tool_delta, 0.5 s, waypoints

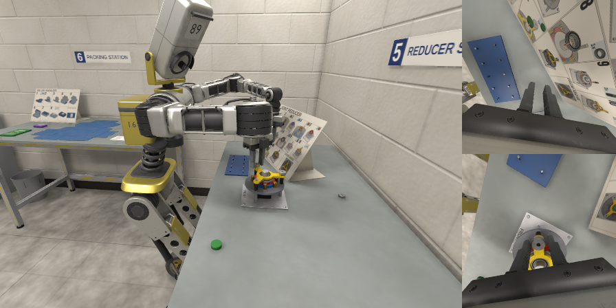R 105 369 806, 0 100 0, 82 0 57, 34. L 190 337 1014, 0 100 0, 88 0 -48, 18. Base. Camera 485, 0 38 93, 100 -1 0

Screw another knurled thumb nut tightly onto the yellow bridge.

R500500500500500364500 L500500500 B500500500
